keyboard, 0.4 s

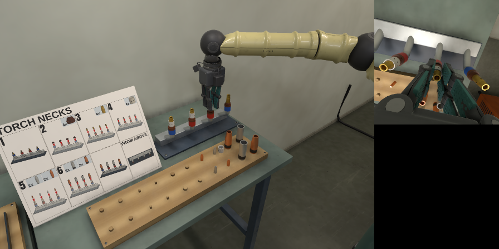R 82 517 865, 0 100 0, 86 0 50, 17. Camera 643, -1 58 81, 100 2 0

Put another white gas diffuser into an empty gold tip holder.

> z19
